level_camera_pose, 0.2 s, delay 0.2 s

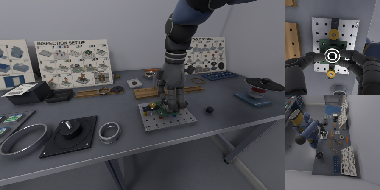R 97 256 310, 0 100 5, 22 4 -97, 37, tips 0 -32 159, 15 28 160, -15 27 161. Base. Head -3 34. Camera 316, 0 56 83, 100 0 0
R524564327500600505522504403037t500500500i500500500m500500500 B500500500 E500500

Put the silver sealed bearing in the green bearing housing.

R524564327500600505522505403043t500498500i500503500m500506500
